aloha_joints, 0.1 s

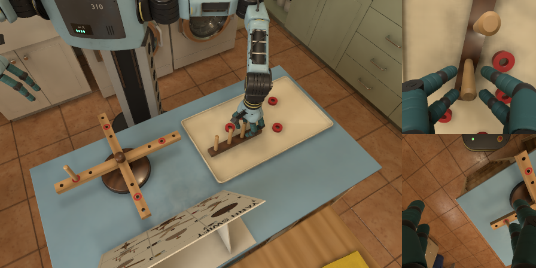R joints 92 43 -64 109 -78 116 160, 411 -156 1106, 0 0 -100, 0 100 0, 112, tips 19 -66 131, 19 66 131, -19 66 131, -19 -66 131. L joints 83 105 -99 105 87 -74 46, 321 534 867, 0 0 -100, -70 -71 0, 29, tips 19 23 131, 19 -23 131, -19 -22 131, -19 22 131. Torso joints 681. Base. Camera 903 401 1689, -55 -3 -83, -6 100 1
[1.455, 1.832, -1.730, 1.840, 1.525, -1.299, 0.805, 0.26, 0.019, 0.023, 0.131, 0.019, -0.023, 0.131, -0.019, -0.022, 0.131, -0.019, 0.022, 0.131, 1.612, 0.743, -1.113, 1.905, -1.368, 2.017, 2.786, 1.00, 0.019, -0.066, 0.131, 0.019, 0.066, 0.131, -0.019, 0.066, 0.131, -0.019, -0.066, 0.131, 0.681, 0.000, 0.000, 0.000]

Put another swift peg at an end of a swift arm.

[1.455, 1.832, -1.730, 1.840, 1.526, -1.299, 0.805, 0.22, 0.019, 0.018, 0.131, 0.019, -0.019, 0.131, -0.019, -0.017, 0.131, -0.019, 0.017, 0.131, 1.612, 0.743, -1.112, 1.906, -1.368, 2.017, 2.786, 1.00, 0.019, -0.066, 0.131, 0.019, 0.066, 0.131, -0.019, 0.066, 0.131, -0.019, -0.066, 0.131, 0.682, 0.000, 0.000, 0.000]
